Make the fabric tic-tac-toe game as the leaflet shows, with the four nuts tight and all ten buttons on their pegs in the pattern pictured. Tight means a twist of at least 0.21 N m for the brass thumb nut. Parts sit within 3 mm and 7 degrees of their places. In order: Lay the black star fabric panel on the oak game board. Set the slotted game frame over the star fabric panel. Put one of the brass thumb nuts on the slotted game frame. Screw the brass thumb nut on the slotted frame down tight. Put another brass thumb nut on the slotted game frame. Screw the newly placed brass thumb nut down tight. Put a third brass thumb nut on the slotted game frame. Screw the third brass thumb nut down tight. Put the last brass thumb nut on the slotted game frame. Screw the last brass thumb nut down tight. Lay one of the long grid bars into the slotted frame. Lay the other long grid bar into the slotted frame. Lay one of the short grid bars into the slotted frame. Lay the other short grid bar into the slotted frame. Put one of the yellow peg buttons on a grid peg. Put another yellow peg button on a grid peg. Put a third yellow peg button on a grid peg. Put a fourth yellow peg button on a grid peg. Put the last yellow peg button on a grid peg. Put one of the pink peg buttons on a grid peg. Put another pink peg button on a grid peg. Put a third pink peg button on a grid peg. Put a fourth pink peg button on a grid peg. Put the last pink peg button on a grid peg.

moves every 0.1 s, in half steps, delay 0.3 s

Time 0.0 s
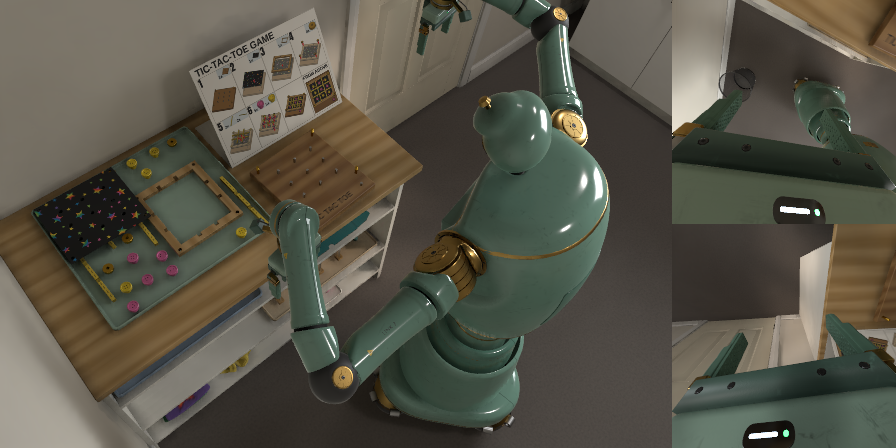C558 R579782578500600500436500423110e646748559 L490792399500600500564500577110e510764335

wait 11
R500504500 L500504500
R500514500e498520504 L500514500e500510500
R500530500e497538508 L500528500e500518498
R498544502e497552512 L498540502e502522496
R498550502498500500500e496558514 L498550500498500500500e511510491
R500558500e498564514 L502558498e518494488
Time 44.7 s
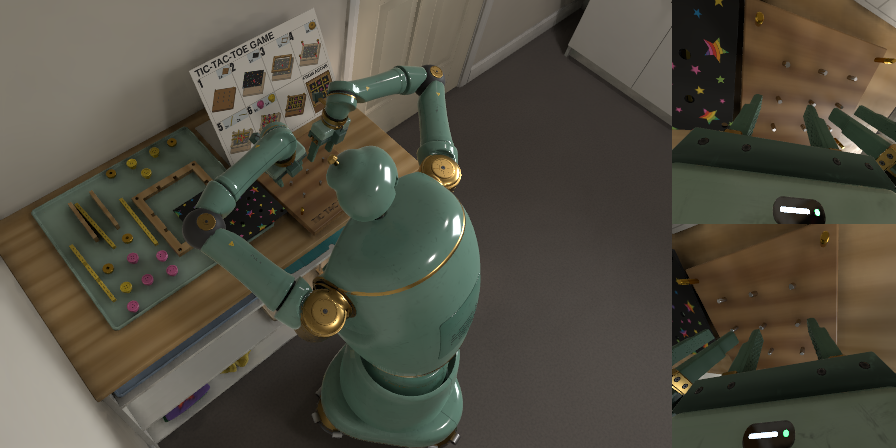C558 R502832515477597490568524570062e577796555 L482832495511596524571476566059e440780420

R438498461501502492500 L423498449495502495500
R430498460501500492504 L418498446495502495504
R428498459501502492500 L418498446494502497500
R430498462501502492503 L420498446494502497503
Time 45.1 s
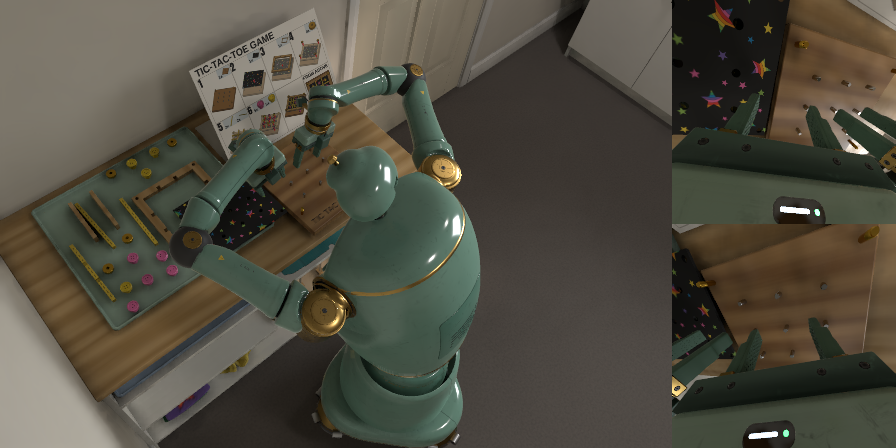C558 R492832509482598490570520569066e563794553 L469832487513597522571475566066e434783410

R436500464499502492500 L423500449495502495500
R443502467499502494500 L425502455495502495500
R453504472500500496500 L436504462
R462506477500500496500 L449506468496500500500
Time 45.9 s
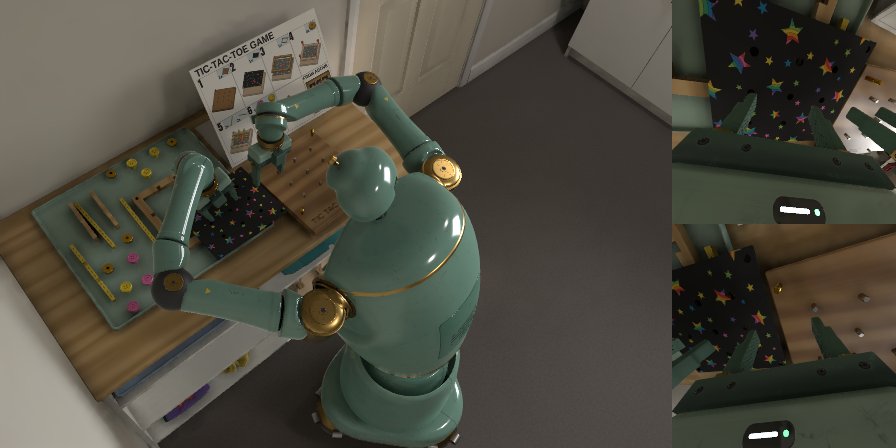C558 R467833495493599491573511567073e532790539 L439833468519597516571475566073e427788388

R472516483500500498500 L464512480498500500497
R474516481500500498500 L466510478
R480512484 L472506483498500500500
R485508488500500500500 L479504488
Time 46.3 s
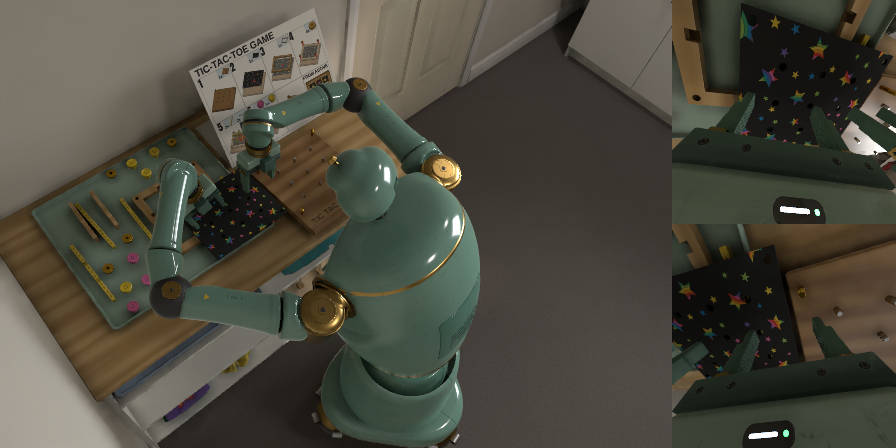C558 R461836491495599491573510567075e526791534 L430835464520597514571475566078e427791385

hold
R498500498 L498500498500500500500
hold
hold
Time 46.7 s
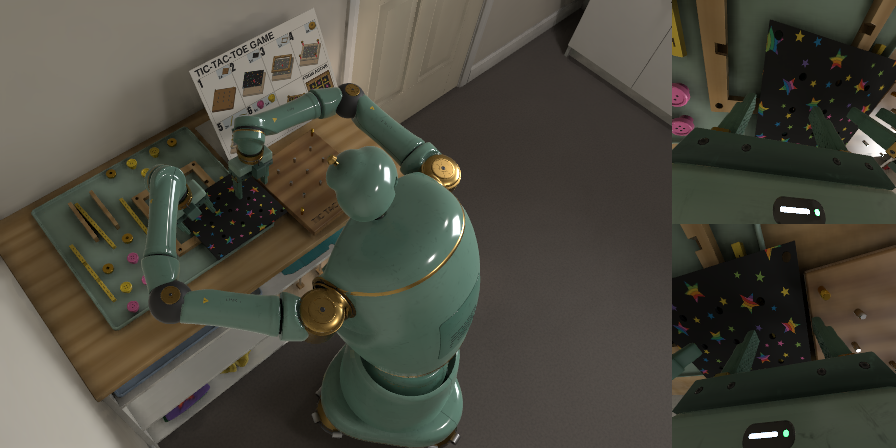C558 R457839488496600491574509567075e521792530 L425837461521597513571476566075e426792382

R500500498 L500500500
L500506500
R498502498 L498510500
R498504498 L498512498
R500504498 L498510498
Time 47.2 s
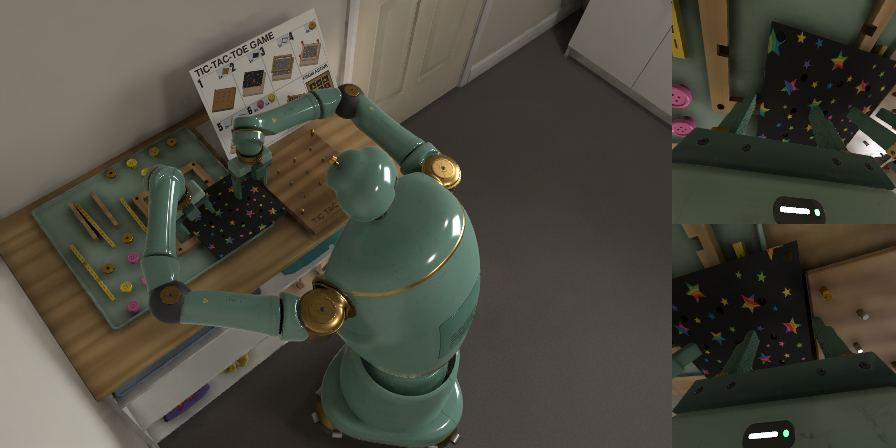C558 R456839488496599491574509567075e521792529 L425837461521597513571476566075e426792382

R500504498 L500510498
R498504500 L498510500
R498504500 L498510500
R498502498 L498510500
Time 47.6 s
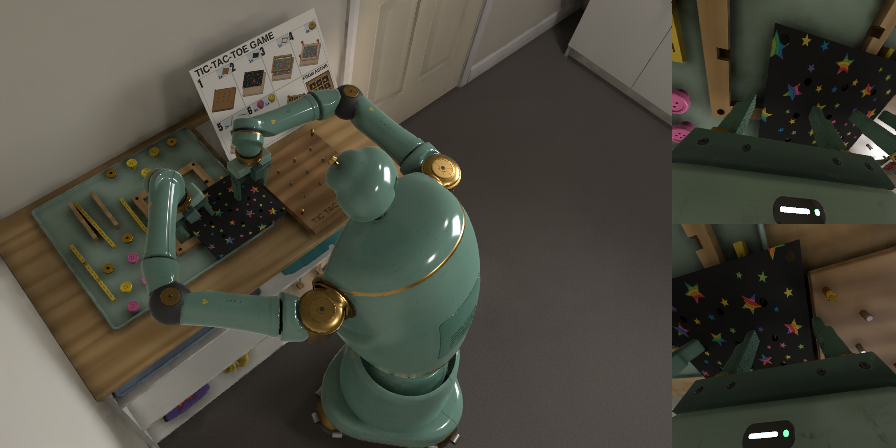C558 R456840488496599491574509567075e520793529 L424840460521597513571475566075e426794382

R500502496 L500508498
L500504498
R500498500 L500498500
R502498500
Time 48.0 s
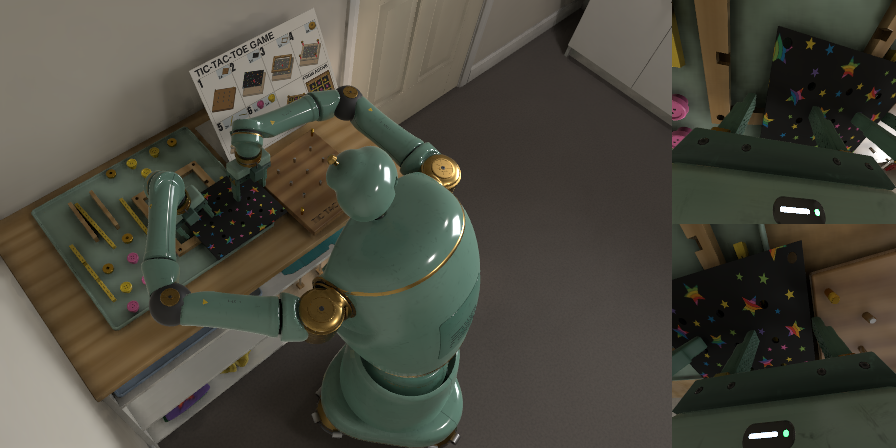C558 R456841488496600491574509567075e520793529 L424842460521597513571476566075e426795382

hold
hold
L502498498
R500500498
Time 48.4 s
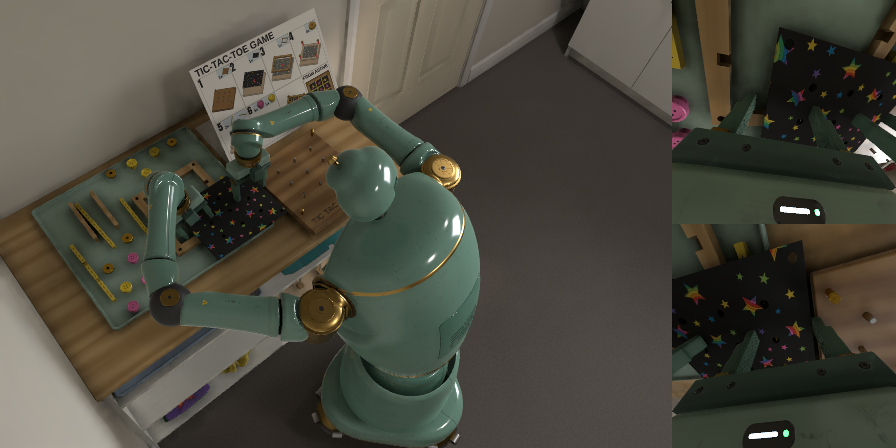C558 R456841488496600491574509567075e520793529 L424843460521597513571476566075e426795382

hold
R500498498
R498498496
R497498494
R495498493
R495500493
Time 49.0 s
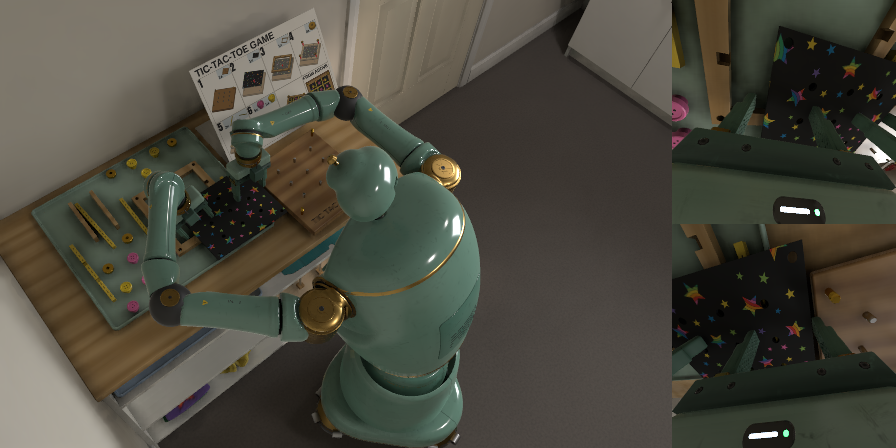C558 R455841488496600491574509567075e520793529 L424843460521597513571476566075e426795382

R497500494
R498500496
hold
hold
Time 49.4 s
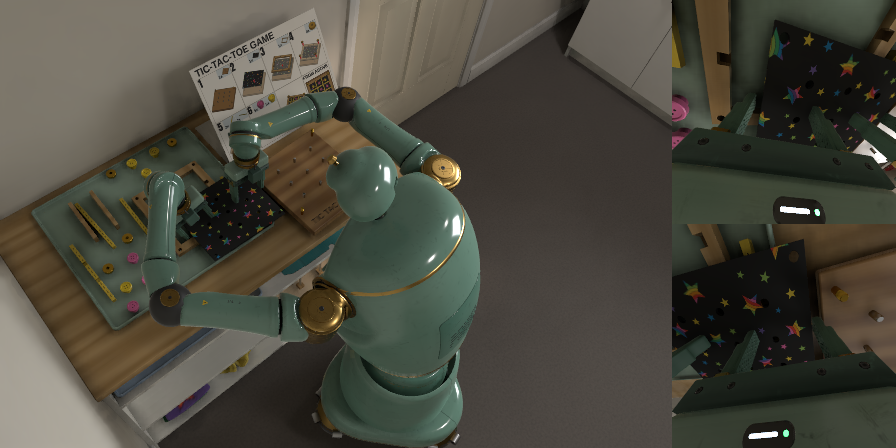C558 R454841486496600491574509567075e519793528 L424843460521597513571476566075e426795382

R504500500498500502500
R504500500495502505500 L502498500
R502502500493502509500 L504498500
R498502500491500509500 L506498501
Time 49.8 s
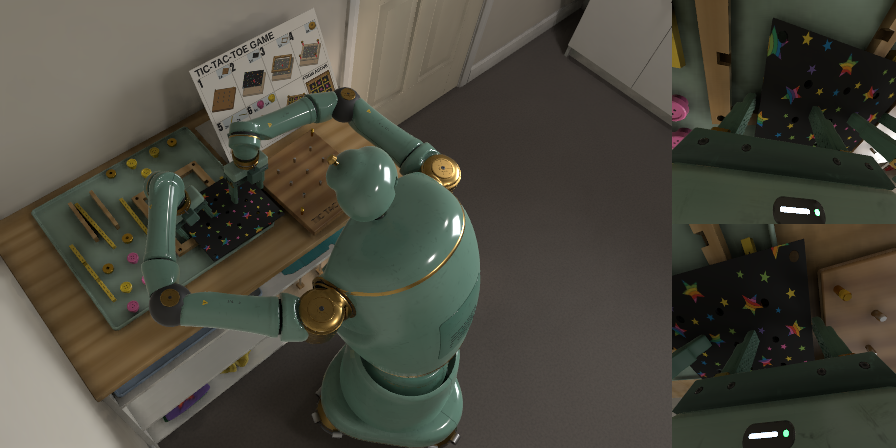C558 R454841486496599491574509567075e519793527 L424843460521597513571476566075e426795382

R498502500491500509500 L506498499
R498502498491500509500 L506498499
R500504498491500509500 L506498499
R500502500495500507500 L504498500
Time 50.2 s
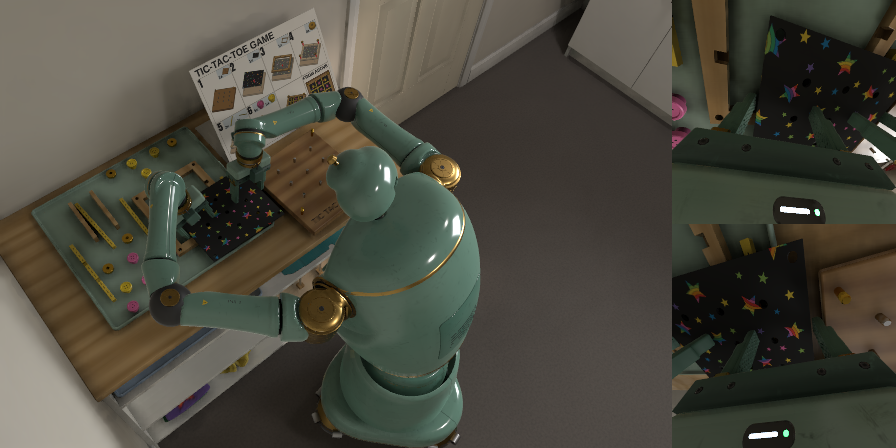C558 R454842486491598485573517566075e521796530 L424843461521597513571476566075e426795382

R502500500
hold
hold
hold
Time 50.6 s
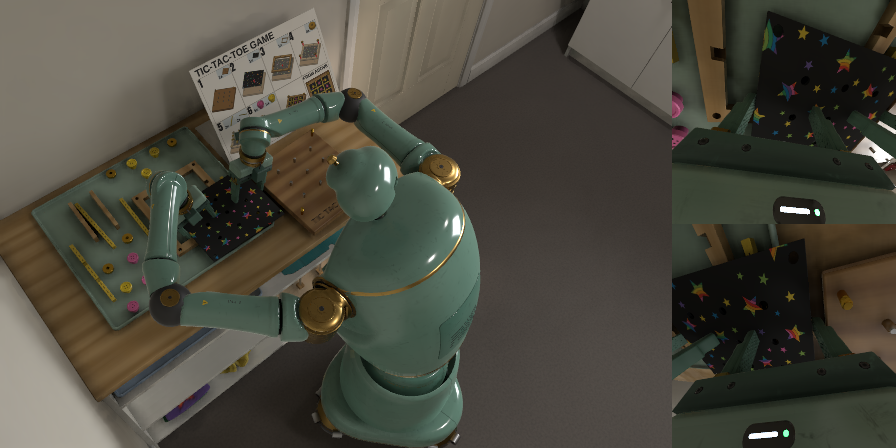C558 R454842486485597481572524565075e524800533 L425842461521597513571476566075e426795382

R500500498 L502498500
R496500496 L506498503
R495502493 L507498505
R493500493 L509498505
R493500491 L511500507
hold
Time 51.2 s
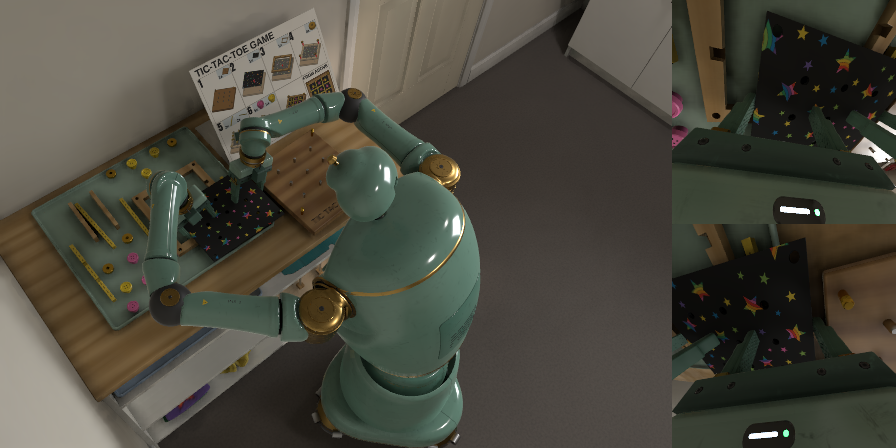C558 R454843486485597481572524565076e523800533 L425842461521597513571476566075e426795382

hold
hold
hold
hold
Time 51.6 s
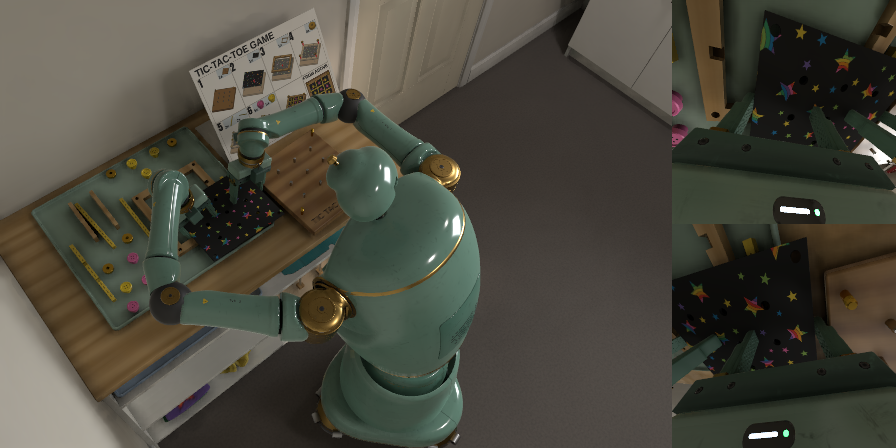C558 R453843486486597482573523564077e523800532 L425842461520597512571477566077e426795383

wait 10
R495498491 L511498507
R495496491
R495494491 L511496507
R495492491 L511492507
R495490491 L511490507
R495488491 L511488507
R495486491 L511486507
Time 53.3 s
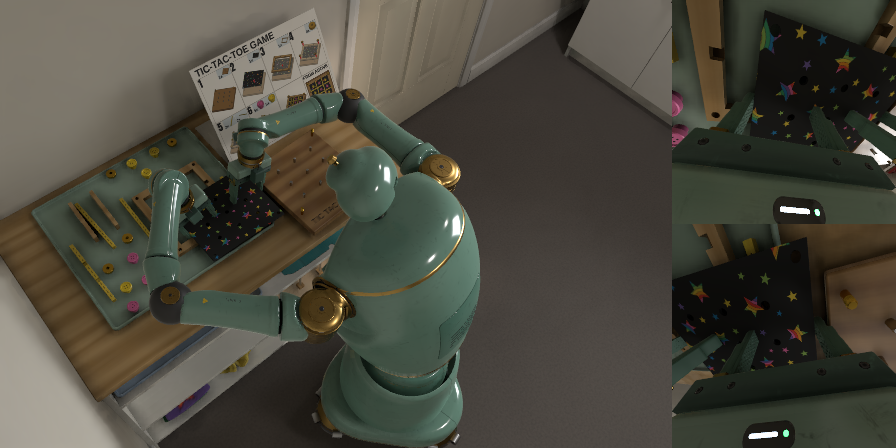C558 R453843486486597482573522564077e522799532 L425842461519597512571478566077e426795383

R495484491 L511484507
R495482491 L511484507504500498500
R495482491499500506500 L511484507
R495484491 L511482507
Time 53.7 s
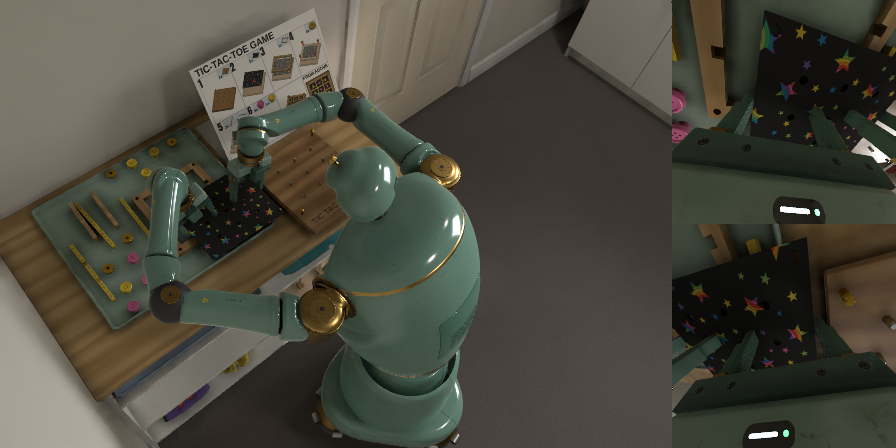C558 R453841486486597482573522565077e522798532 L425840461519597512571477566077e426794383

R495484491 L511482507506500499500
R495482491500498504500 L511484507
R495482491 L509484507
R495482493500498504500 L511482507504500496500
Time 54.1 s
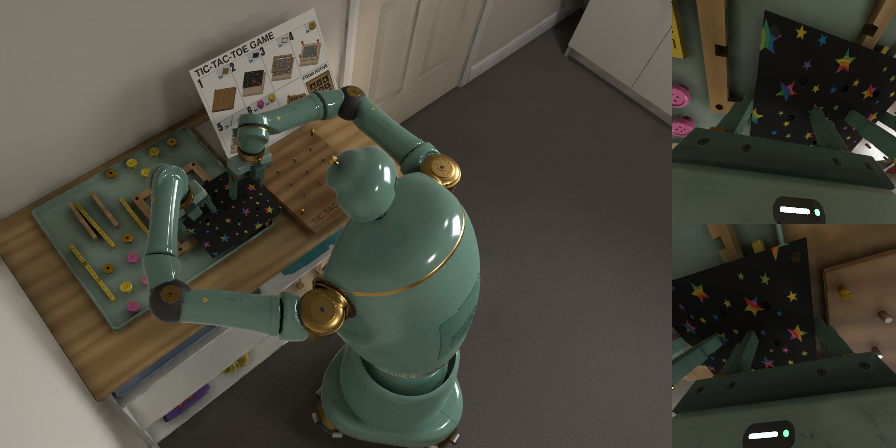C558 R453838486485597483573523564077e523796532 L425837461519597513572478566077e426792383

R495484493499498506500 L511482507504500498500
R495484491 L511484507
R495484491 L511484507504500498500
R495486491500500504500 L511486507
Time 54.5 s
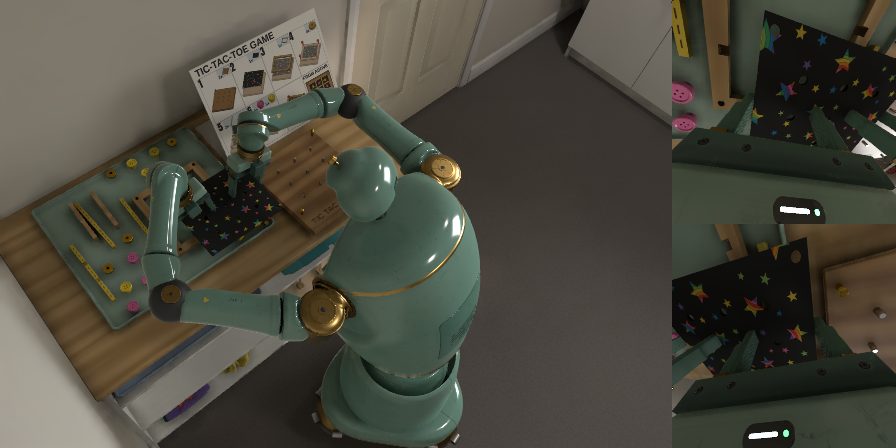C558 R453835486485597484573522565077e523794532 L425834461518597514572477566077e427791382

R497488492 L509488507
R497490492 L511490507504500496500
R495492491
R495494491 L511494505
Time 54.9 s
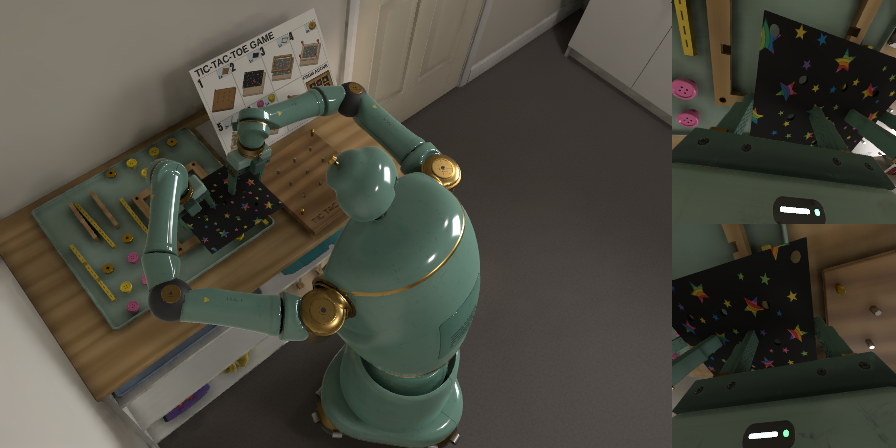C558 R453832486483597485573523565077e523793531 L425831461517598515572478566077e427789382

hold
L511496507
hold
hold
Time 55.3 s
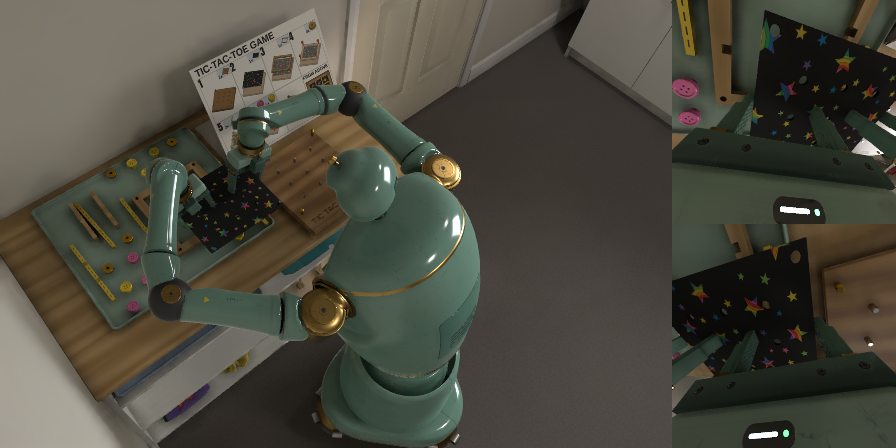C558 R453831486483597485573523565077e523792531 L425830461517597515572477566077e427789382

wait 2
R497498492 L513498508
R499498494 L515498510
R500498496 L517498510
R502498496 L519498512
R504498496 L519498512
R506498499498498504500 L520498514
